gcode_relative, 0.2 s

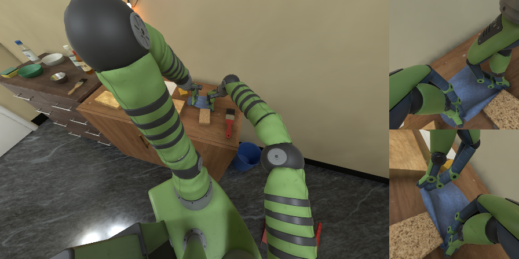R 375 519 816, 0 -10 -100, 1 100 -9, 0, tips 15 31 146, 23 45 144, 6 46 144. L 275 581 859, -3 -7 -100, -75 -66 7, 0, tips 15 -32 146, 23 -44 144, 6 -45 144. Camera 5 66 1413, 27 50 -82, 88 -48 0

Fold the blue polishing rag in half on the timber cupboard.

T1 M100 (thumb) 0.7 1.6 0.0
T1 M100 (index) -0.1 -2.3 -0.8
T1 M100 (middle) 0.0 -3.4 0.0
